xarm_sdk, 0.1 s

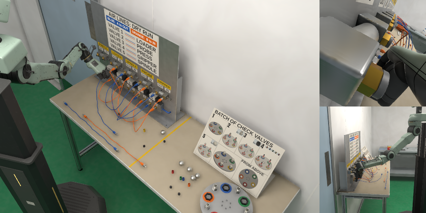R 727 -107 65, 14 -18 -97, -47 -88 9, 0, tips 22 43 129, 24 68 131, 8 55 76, -14 52 68. Base. Camera -844 -903 1464, 69 18 -70, 25 -97 0
arm.set_servo_cartesian([727.5, -107.1, 64.8, 174.7, -11.9, -26.9])
arm.set_gripper_position(0)
arm.move_thumb(21.8, 42.8, 129.3)
arm.move_index(24.4, 67.8, 131.1)
arm.move_middle(7.8, 54.7, 75.6)
arm.move_ring(-14.2, 51.8, 67.6)
base.move(0.0, 0.0, 0.0)

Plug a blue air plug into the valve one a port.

arm.set_servo_cartesian([737.8, -110.6, 66.7, 174.9, -12.1, -26.7])
arm.move_thumb(25.9, 62.2, 118.3)
arm.move_index(28.4, 49.4, 119.0)
arm.move_middle(7.8, 54.6, 75.7)
arm.move_ring(-14.2, 51.9, 67.1)
base.move(0.2, 0.0, 0.0)
